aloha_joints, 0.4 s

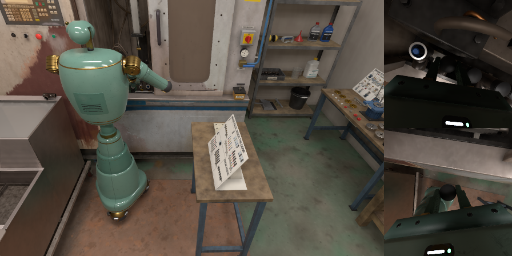R joints 27 45 -54 138 73 -116 86, 321 -158 1047, 32 13 -94, 37 -93 0, 37. L joints 54 -3 -54 63 55 -107 94, 561 11 1029, 35 8 -94, 21 -98 0, 37. Torso joints 497. Base. Camera -1435 -532 1991, 79 -6 -61, -5 -100 3
[0.936, -0.056, -0.948, 1.093, 0.956, -1.871, 1.643, 0.34, 0.478, 0.785, -0.946, 2.411, 1.268, -2.019, 1.503, 0.34, 0.497, 0.000, 0.000, 0.000]

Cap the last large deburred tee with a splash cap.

[0.932, -0.056, -0.953, 1.081, 0.947, -1.852, 1.634, 0.24, 0.480, 0.784, -0.945, 2.409, 1.270, -2.019, 1.502, 0.24, 0.497, 0.000, 0.000, 0.000]
